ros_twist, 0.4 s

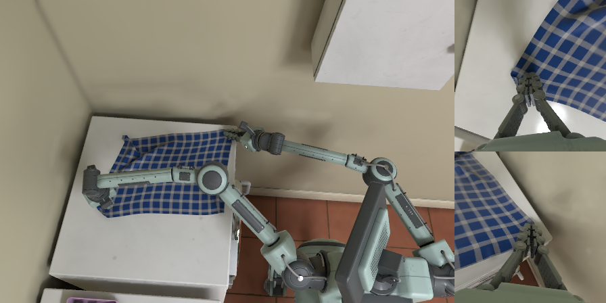R 588 428 871, 47 64 -61, 81 -59 0, 1. L 277 823 869, 9 8 -99, 65 -76 0, 0. Camera -124 434 2070, 47 0 -88, 6 -100 3

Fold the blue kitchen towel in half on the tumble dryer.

right_twist: {linear: {x: 0.000, y: 0.000, z: 0.000}, angular: {x: 0.00, y: 0.00, z: 0.00}}
right_gripper: {position: 0.001}
left_twist: {linear: {x: -0.007, y: 0.003, z: 0.000}, angular: {x: 0.00, y: 0.00, z: 0.00}}
left_gripper: {position: 0.000}
